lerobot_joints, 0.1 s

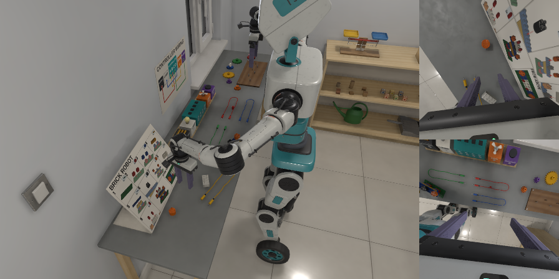R joints 92 97 -64 128 -72 112 -145, 270 -410 1095, 0 0 -100, 0 -100 0, 128. L joints 85 64 -107 99 85 -69 -73, 440 360 842, 0 0 -100, 94 -33 0, 51. Torso joints 403. Base. Camera 66 1166 1897, 22 -71 -67, -96 -27 -3
{"right_j1.pos": 92.0, "right_j2.pos": 96.6, "right_j3.pos": -63.8, "right_j4.pos": 127.7, "right_j5.pos": -72.0, "right_j6.pos": 112.0, "right_j7.pos": -145.5, "right_grip.pos": 100, "left_j1.pos": 85.0, "left_j2.pos": 63.7, "left_j3.pos": -106.9, "left_j4.pos": 98.6, "left_j5.pos": 84.6, "left_j6.pos": -69.4, "left_j7.pos": -72.9, "left_grip.pos": 40, "t1.pos": 402.9, "forward.pos": 0.0, "left.pos": 0.0, "turn_left.pos": 0.0}

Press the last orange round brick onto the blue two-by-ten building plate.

{"right_j1.pos": 92.0, "right_j2.pos": 96.5, "right_j3.pos": -63.8, "right_j4.pos": 127.6, "right_j5.pos": -72.0, "right_j6.pos": 112.1, "right_j7.pos": -145.4, "right_grip.pos": 100, "left_j1.pos": 84.6, "left_j2.pos": 64.5, "left_j3.pos": -106.1, "left_j4.pos": 88.9, "left_j5.pos": 88.2, "left_j6.pos": -69.2, "left_j7.pos": -83.6, "left_grip.pos": 41, "t1.pos": 402.7, "forward.pos": 0.1, "left.pos": -0.1, "turn_left.pos": 0.0}
